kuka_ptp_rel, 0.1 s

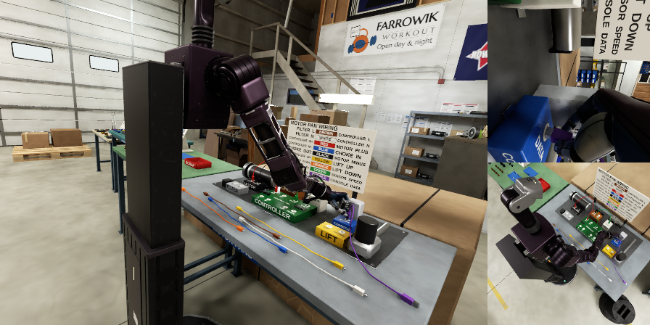R joints 27 16 -35 55 -42 -55 39, 579 -295 66, 11 -75 -65, 99 1 16, 4, tips 12 28 104, 13 50 106, 6 38 53, -8 36 47, -19 35 43. Torso joints 884. Base. Camera -333 -679 463, 63 74 -24, 77 -64 8

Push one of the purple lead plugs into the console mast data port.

PTP_REL {A1 0.19, A2 -0.20, A3 -0.07, A4 -0.53, A5 -0.18, A6 0.17, A7 0.25}
GRIP(0.0)
